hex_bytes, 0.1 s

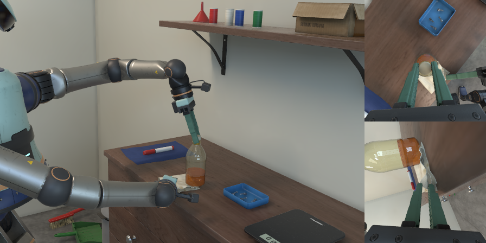R -18 558 1203, 8 33 94, -27 92 -30, 12. L 60 418 1272, 33 94 -9, -23 -1 -97, 24. Camera 581, 1 28 96, 100 -3 0

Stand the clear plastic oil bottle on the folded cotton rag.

7FB8117BF81B8247A3D49800800800800800800E0C
